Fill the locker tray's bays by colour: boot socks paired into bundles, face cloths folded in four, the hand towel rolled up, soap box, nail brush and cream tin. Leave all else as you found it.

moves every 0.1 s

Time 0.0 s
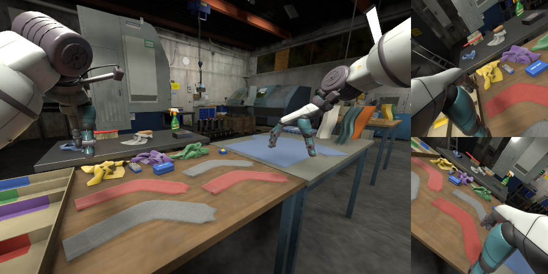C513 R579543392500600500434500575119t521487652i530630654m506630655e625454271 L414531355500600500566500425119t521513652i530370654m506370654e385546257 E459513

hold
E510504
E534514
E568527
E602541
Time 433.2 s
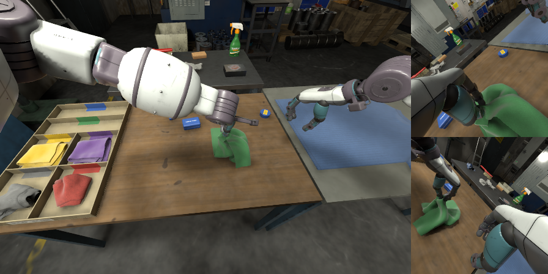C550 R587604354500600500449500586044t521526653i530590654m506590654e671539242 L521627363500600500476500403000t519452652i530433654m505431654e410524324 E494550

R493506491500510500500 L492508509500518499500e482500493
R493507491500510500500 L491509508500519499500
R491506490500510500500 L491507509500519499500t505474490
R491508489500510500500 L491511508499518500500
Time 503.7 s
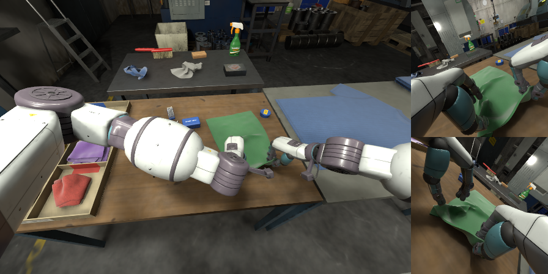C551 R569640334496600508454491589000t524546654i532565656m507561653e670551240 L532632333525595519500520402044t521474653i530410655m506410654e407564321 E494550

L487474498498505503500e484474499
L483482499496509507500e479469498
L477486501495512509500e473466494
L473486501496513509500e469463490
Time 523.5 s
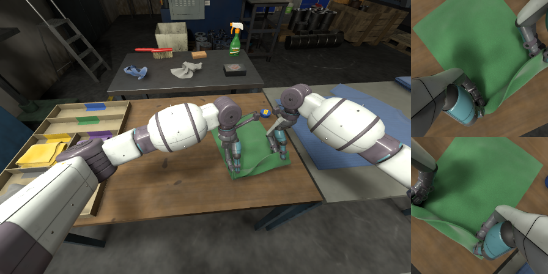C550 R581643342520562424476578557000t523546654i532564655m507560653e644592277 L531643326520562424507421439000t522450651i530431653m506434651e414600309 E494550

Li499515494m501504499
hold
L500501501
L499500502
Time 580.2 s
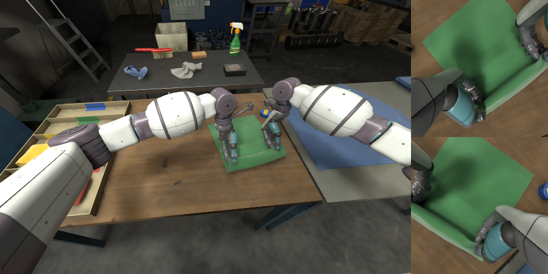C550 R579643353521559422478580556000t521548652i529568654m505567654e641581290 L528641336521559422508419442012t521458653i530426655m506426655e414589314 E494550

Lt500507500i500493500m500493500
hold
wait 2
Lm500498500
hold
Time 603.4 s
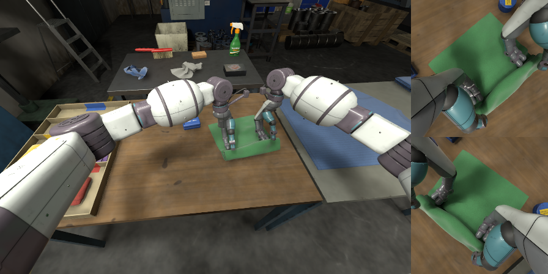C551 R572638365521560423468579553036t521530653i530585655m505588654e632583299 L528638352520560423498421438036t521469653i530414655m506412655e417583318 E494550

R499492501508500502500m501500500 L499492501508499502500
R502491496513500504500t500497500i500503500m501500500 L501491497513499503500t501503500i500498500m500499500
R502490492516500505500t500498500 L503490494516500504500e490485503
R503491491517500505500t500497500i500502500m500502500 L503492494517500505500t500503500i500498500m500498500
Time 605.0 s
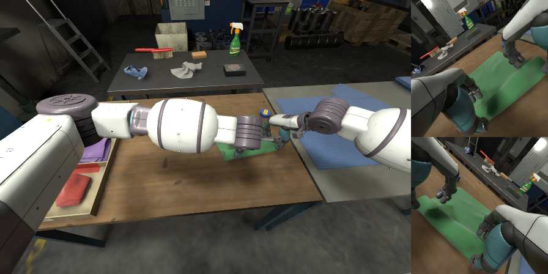C550 R573635357501600498458502591049t521523653i530593655m506593655e665563255 L530635346501600498509498400049t521477653i530407655m506407655e416570322 E494550

R501502499
hold
hold
hold
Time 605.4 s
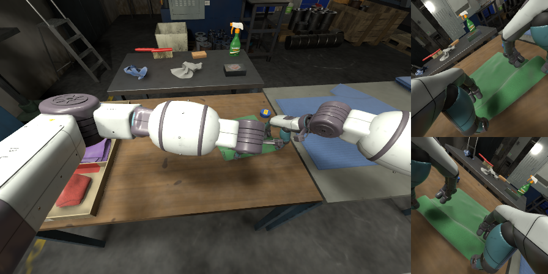C551 R573635356500600500458500591049t521523653i530593655m506593655e666562253 L530635345500600500509500400049t521477653i530407655m506407655e417570322 E494550

R501501498503500501500 L501500498503500501500
R502501497507500502500m500499500 L502500496507500502500
R502502494512500503500 L502501494511500503500
R501502493515500504500 L502502493514500504500e515497504
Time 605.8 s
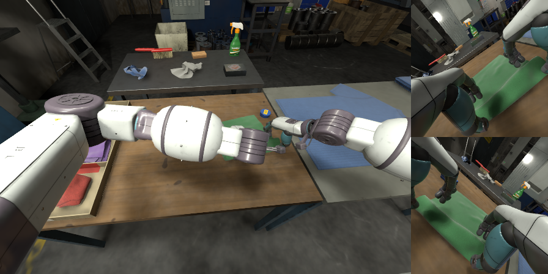C551 R574636356497599512458488590049t521523653i530593655m506593655e667559250 L530635344497599511509511401049t521477653i530407655m506407655e419571323 E494550

R502504492516500504500 L502504492516500505500e519498505
R502505492516500504500i500499500 L503504492517500505500e521500505
R502507493516500505500 L503507493516500505500e521503504
R501505495515500505500m500499500 L502506495515500504500t500499500i500501500m500501500e521503503
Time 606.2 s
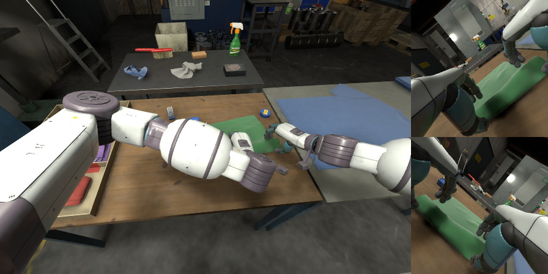C550 R574638354491594534459466585048t521523653i530592655m506592655e670553243 L531637343491594533507534406049t521477653i530407655m506407655e427571325 E494550

R501507495514500504500t500501500 L502506495514500504500e520503502
R501507496513500503500t501500500i500499500 L501507495513500504500i500502500e519504502
R502508496512500503500t500501500 L501508497511500504500t500499500m500501500e518504501
R502509497509500503500t501505500i500496500m500498500 L501510498509500503500m500501500e515505500
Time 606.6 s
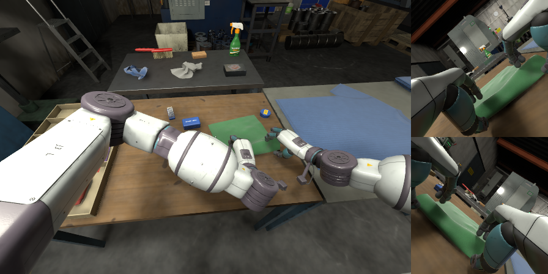C550 R575640352487586549461450578047t521524653i530591655m506591654e670553240 L531639342487586549505550413046t521476653i530409655m506408655e434572325 E494550

R501509498507500502500t500501500i500499500m500499500 L501508498507500502500t500499500m500501500e512505500
R500507499505500501500t500502500i500498500m500499500 L501507498505500501500t500499500e509504500
R499505499503500501500t500499500i500501500 L500505499m500501500
L500501500
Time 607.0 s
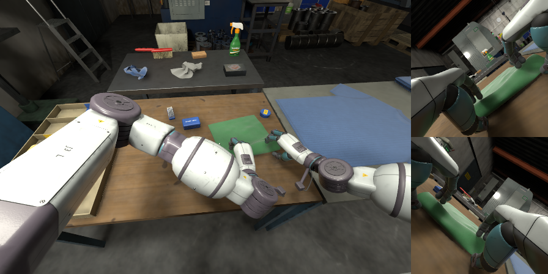C551 R574642352485583554462445574044t522526653i530590655m506590654e670556239 L531642341486583554504555417045t521475653i530409655m506410655e438574325 E494550

R500501500
hold
hold
R500501501501500500500t500502500i500497500m500498500 L500502501501500501500t500498500i500504500m500503500
R500501501502500500500t500504500i500495500m500495500 L499503502502500501500t500497500m500501500
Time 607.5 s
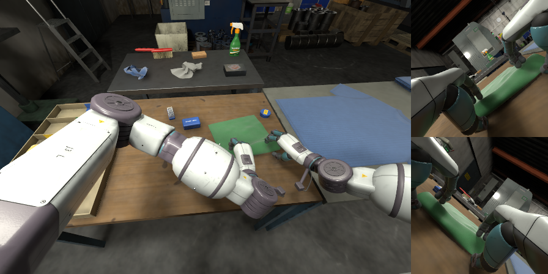C550 R574643352485583555462444574042t522526653i530589655m506589654e670556239 L531642341486582555504556417042t521474653i530411655m506411655e438574325 E494550

R501502502502500500500i500495500 L499504502502500501500t501488498i500509498m500504499
R502502502502500500500t500504500i500495500m500495500 L499504502502500501500t500498500i500503500m500503500
R501502502502500500500t500503500i500495500m500495500 L499504502t500498500i500504500m500505500e500506498
R500502501502500501500t500505500i500495500m500495500 L500503501502500500500t499499501i500503501m500504500e498510496
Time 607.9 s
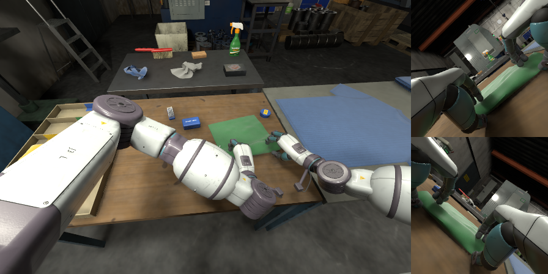C551 R575643353485581557462442572031t522531653i530582655m506582655e670558239 L531643342485581557503558418032t522469653i530417655m506416655e439575325 E494550

R500502500t500503500i500495500m500495500 L500502501502500500500i500505500m500505500e496514495
R500502499501500500500t500505500i500495500m500495500 L500502500502500501500t500496500i500506500m500505500e495516494
R500503500501501500500i500495500m500495500 L500503500t500496500i500506500m500505500e492522491
R500502500t499505500i500495500m500495500 L500502500501500500500t500495500i500506500m500505500e490525489
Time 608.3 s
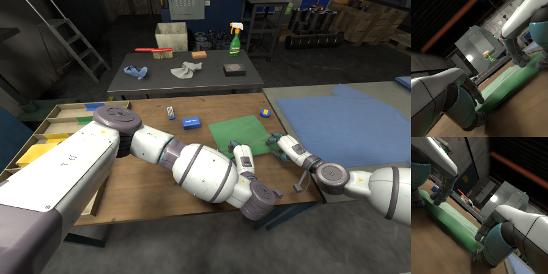C550 R575644353485580558463441572020t522536653i530576655m506576655e669559239 L531644342484580558503559419020t521464653i530424655m506422654e437581322 E494550

R501502500501500500500t499507500i500495500m500495500 L500503500501500500500i500505500m500505500e493520491
R501501500t500504500i500495500m500495500 L500502500t500496500i500505500m500505500e497511495
R500501500501500500500t500504500i500494500m500495500 L500501500501500500500t500496500i500507500m500505500e498508496
R500502500501500501500t500504500i500493500m500495500 L500501499501500500500t500496500i500507499m500505500e497509495
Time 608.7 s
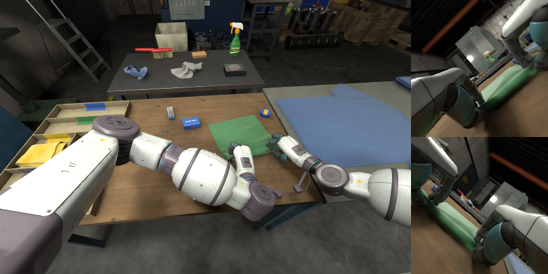C550 R575644353485579559463440571008t521541653i530570655m506570655e669560238 L531645342484579559503560420009t522459653i530430656m506428655e434587320 E494550

Rt500504500i500493499m500495500 Lt500496500i500508499m500505500e498506496
Rt500505500i500492499m500495500 L500500500t500495500i500507499m500506500
Rt500505500m500494500 Lt500495500i500507499m500506500
Rt500506500m500494500 Lt500493499m500507499
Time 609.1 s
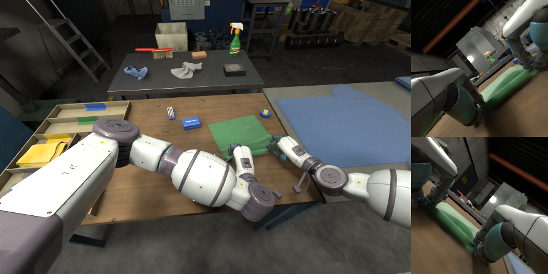C550 R575645353484579560463439571001t521543654i530565656m506565655e669561238 L531645342484579559503561420004t522458654i530434656m506432656e434589319 E494550

Rt500508499 Lt499498499i499503499m500508499
Rt501510497i499492497m500497498 Lt500486496i499511496m500506497
Rt502521493i499485494m500493496 Lt502475491i499517493m501508495
Rt503530488i498478491m501490494 Lt503465487i499521491m501510494
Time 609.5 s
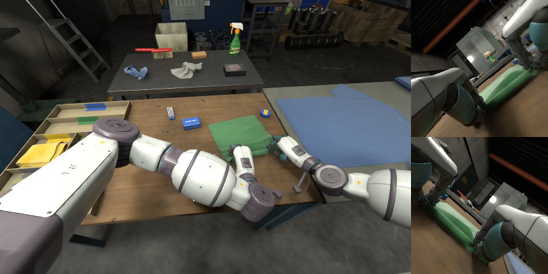C550 R575645353484579560463439571000t522545654i531565656m506562655e669561238 L531645342484579559503561421000t522458654i531439654m506437654e434589319 E494550

Rt503532487i498477490m501489494
hold
Li500521491
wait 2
R501499502498500499500 L499500501498500499500e494505498
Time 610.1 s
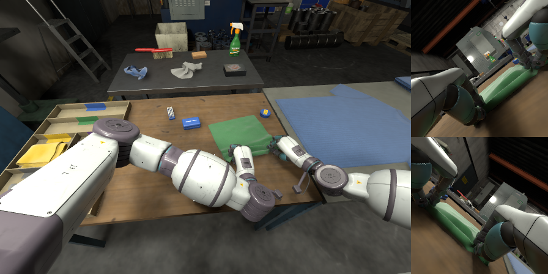C550 R575645353484579560463439571000t521546654i529564655m506561655e669561238 L531645342484579559503561420000t522457654i530438655m506437654e434589319 E494550

R500497502495500498500 L499498502495500499500e489509494
R499495503492500497500 L498496503492500498500e483513491
R498494503490500497500 L497494504490500497500
R498494504489500497500 L498494504489500497500
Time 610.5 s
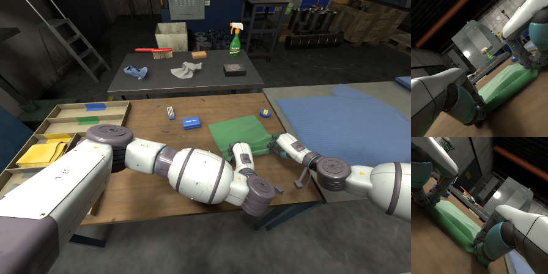C550 R575643354487585552462448576000t521546654i529564655m506561654e670558240 L531643343486585551505552415000t522457654i530438655m506438654e429593316 E494550

R498493504489500497500 L498493504489500497500
R499494503491500498500 L498495503491500497500
R499496502493500499500 L498497502494501498500
R500498501 L499498502497501499500
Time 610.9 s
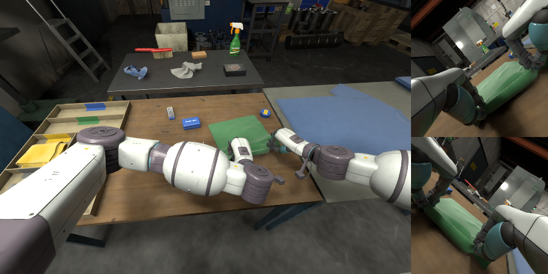C551 R574641354489591541460459582000t521546654i529564655m506561654e670555242 L530642343489591540506541409000t522457654i530438655m506438654e425593315 E494550

L499499501
hold
hold
R500498502497500498500 L500498502497500499500
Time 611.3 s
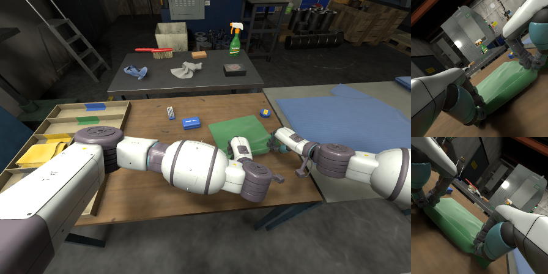C550 R574641355490591539460460583000t521546654i529564655m506561654e669555242 L530641344490591539506540409000t522457654i530438655m506438654e424593315 E494550

R500496503493500497500 L500496503493499498500
R499493505490500497500 L499494505489499497500e493496500
R499493506487500497500 L499493505487500497500e491495500
R498493507485500496500 L499492507485500496500e489495500
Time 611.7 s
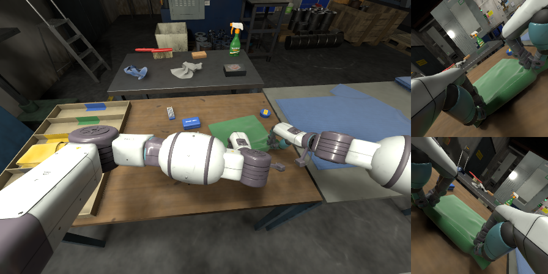C550 R574639356494597525459474587000t521546654i529564655m506561654e669556245 L530639345493597525508525404000t522457654i530438655m506438654e422592315 E494550

R498494507484500495500 L499493508484500496500
R497495507483500496500 L498493509484500495500
R497494509483500496500 L497493509484500495500
R497495509484500496500 L497495509484500495500
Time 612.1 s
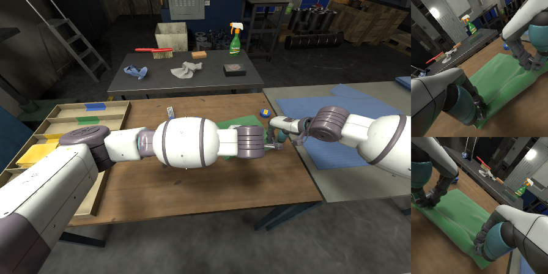C550 R573637358499600503458497591000t521546654i529564655m506561654e666561253 L530637347499600503509503400000t522457654i530439654m506438654e418591314 E494550

R497495510484500495500 L497496510484500496500e492498499
R497497510484500495500 L497498510484500495500e494498499
R497498511484500495500 L497498511484500495500
R497500511484500495500 L497499511484500495500
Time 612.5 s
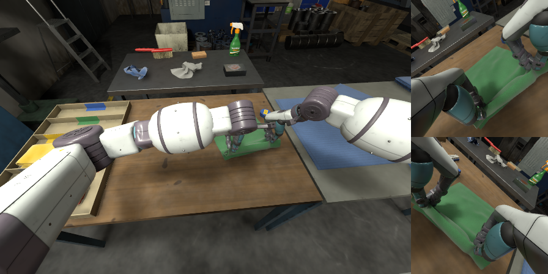C551 R572636361505598481458520589000t521546654i529564655m506561654e661568264 L529636350505598480508480402000t522457654i530439654m506438654e415591314 E494550

R497500511483500495500 L497499510484500495500
R497501511483500495500 L497500510484500495500
R497502512484500495500 L497502511484500495500
R497503512484500495500 L497503511484500496500
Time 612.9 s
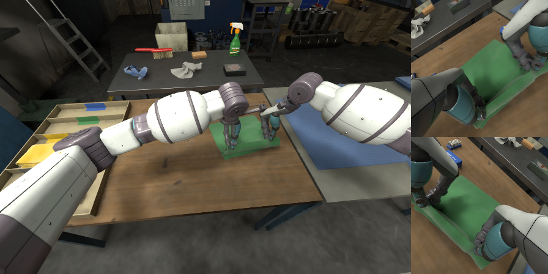C550 R571636365511591459460542582000t521546654i529564655m506561654e652575277 L528636353511590459506458409000t521458654i530439654m506439654e416592313 E494550

R496504512484500495500 L497503510484500496500e504500501
R497504510487500496500 L498503508487500496500
R498503508490500497500 L498503507490500497500
R499502504494500498500 L499502503494500498500
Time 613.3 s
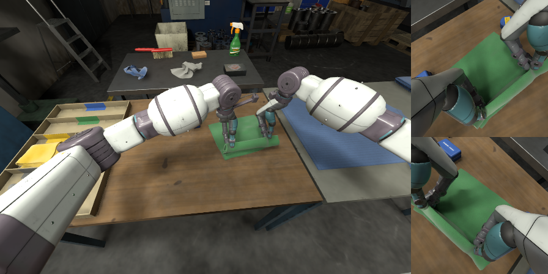C551 R571637367515581444462557573000t521546654i529564655m506561654e643579288 L528637356515581444504443418000t521458655i530439654m506439654e418593313 E494550

R499500502 L499500501
Lm501507496
hold
hold
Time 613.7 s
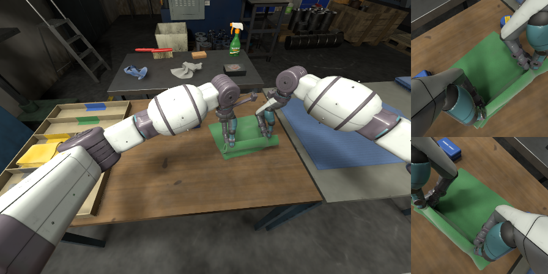C550 R570637368515581443463558572000t521546654i529564655m506561654e642580290 L528637356515581443504442419000t521458655i530439654m506439653e418593314 E494550

R501498498503500500500 L500498498503500501500
R502496495506500501500 L501495495505500501500
R503492491509500502500 L502491491509500502500
R504489488511500503500 L502490488511500503500
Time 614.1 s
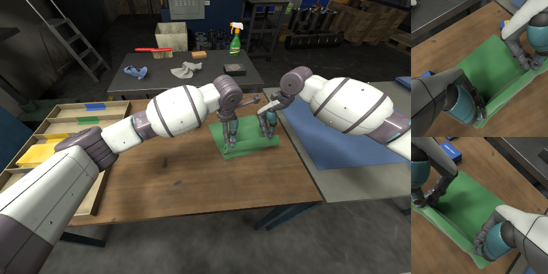C551 R571635366514586451462551577000t521546654i529564655m506561654e645578286 L528635354514586451505450414000t521458654i530439654m506439653e416592313 E494550

R505489486512500503500 L503489487513500504500
R505491486513500504500 L503490487513500504500
R505493486513500504500e524481469 L503492486512501504500
R506493485512500504500 L503493486512501503500
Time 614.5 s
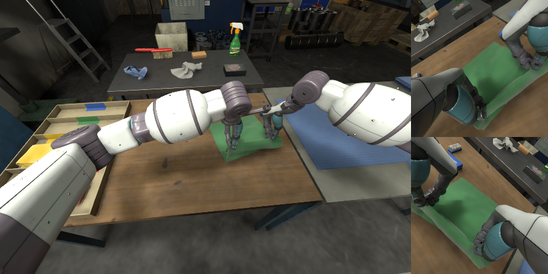C551 R572632361510594467460534585000t521546654i529564655m506561654e654573274 L529631349509594467507466406000t521458654i530439654m506439654e415591314 E494550

R506493485512500504500 L503493486512500503500e500493504
R505494485512500504500 L503493485512500503500
R505495485512500503500 L504493485511500504500
R506495485512500503500 L505494485511500504500
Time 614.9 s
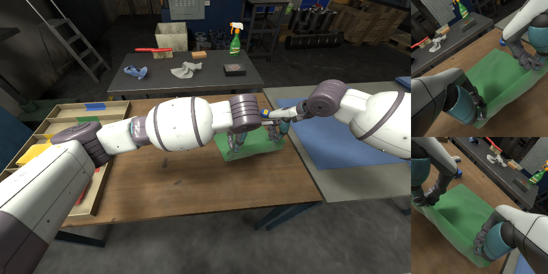C550 R574629356506598483458518589000t521546654i529564655m506561654e662565262 L530629344505598483508483402000t521458654i530439654m506439654e415588315 E494550

R505497485512500504500 L504496485511500504500
R505499484512500504500 L504498484511501503500
R505500483511500503500 L504500484511500503500
R505501483511500503500 L505502484511500504500
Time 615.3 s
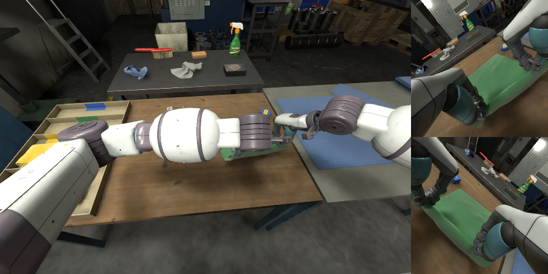C550 R575629350502600499458502591000t521546654i529564655m506561654e668554251 L532628339501600499509499400000t521457654i530439654m506439654e419588316 E494550

R505503483511500503500 L505505484511500504500e512498504
R505505485511500503500 L504505485511500503500
R504507488508500503500 L502507488508500502500
R503509491505500502500 L501509491505501502500
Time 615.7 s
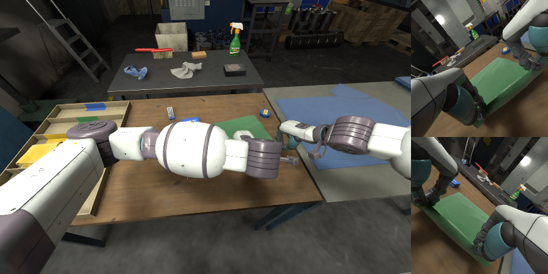C550 R577631345498599512458488590000t521546654i529564655m506561654e671545243 L533630334497599512509512401000t521457654i530439654m506439654e423588317 E494550

R502509495503500501500 L501509496
R502509497 L501509498501500501500
hold
hold
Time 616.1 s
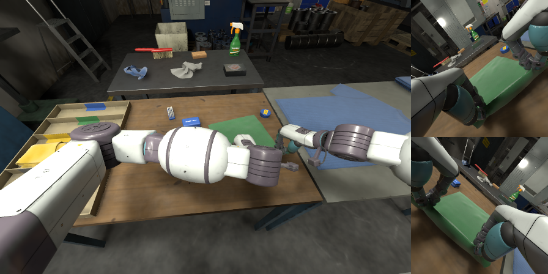C551 R577633344497599514458486590000t521546654i529563655m506561654e671544241 L533633333496599514508514401000t521457654i530439654m506439653e424590317 E494550

L500500500
R500501500
hold
R500502500499500500500 L500501500
R500504500498500500500 L499504500499500499500
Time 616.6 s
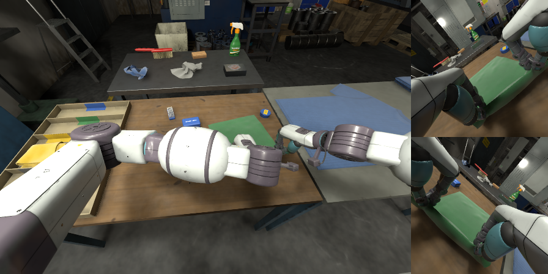C551 R577634344497599514458487590000t521546654i529563655m506561654e671544241 L534633333496599514508514401000t521457654i530439654m506439653e424590317 E494550

R500507501497499500500 L499507500497500499500
R500509502496499500500 L498509500496500499500
R500509503495500499500 L499508501495500499500e494502498
R500506504494500498500 L499506502493500498500
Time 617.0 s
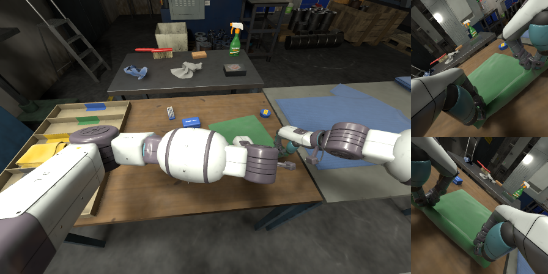C550 R577637344498600508458492590000t521546654i529563655m506561654e670547243 L533637333497600509509509401000t521457654i530439654m506439653e423592315 E494550

R499503506491500498500 L498503504490500497500
R497501508488500497500 L497502507488500496500
R497501510486500496500 L496501510486500496500
R497500511485500496500 L496501513485500496500e488500497
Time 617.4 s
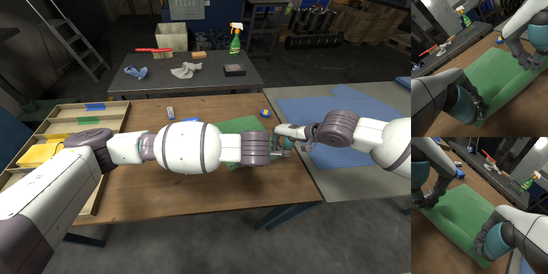C550 R576638346501600493458507590000t521546654i529563655m506561654e668555249 L533638334502600493509493401000t521458654i530439654m506439653e419593314 E494550

R497501512485500496500 L496501514485500496500e489499497
R497501512485500495500 L496502514485500495500e490501497
R497502512485500495500 L496502512485500495500
R497502512485500495500 L496502512485500495500
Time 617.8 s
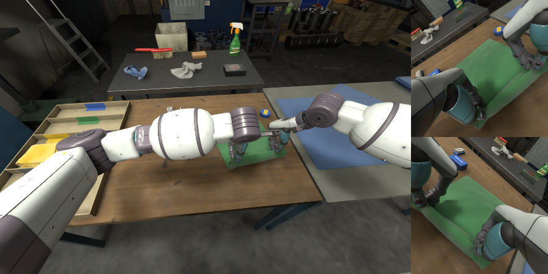C550 R575638350507596473459528587000t521546654i529564655m506561654e662566261 L532638338507596472508472404000t521458654i530439654m506439653e416594313 E494550

R498501512485500496500 L496501512486500496500
R497502512485500496500 L496502511486500496500
R497503512485500495500e479515533 L497502511485500496500
R497504511485500495500 L497503511485500495500
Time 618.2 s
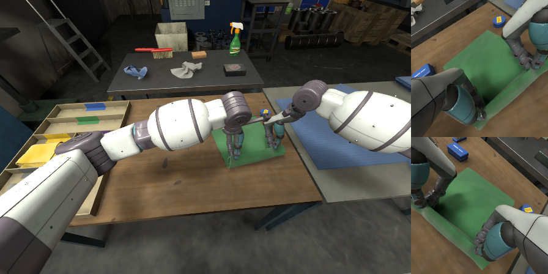C550 R574639354511588453461547579000t521546654i529564655m506561654e655574273 L531639342512588454506453412000t521458654i530439654m506440653e415595312 E494550

R498503510487499496500 L497503510487500496500
R498503507490499497500 L497503507490500497500
R499501504494500497500 L499501504493500498500
R500500501497500498500
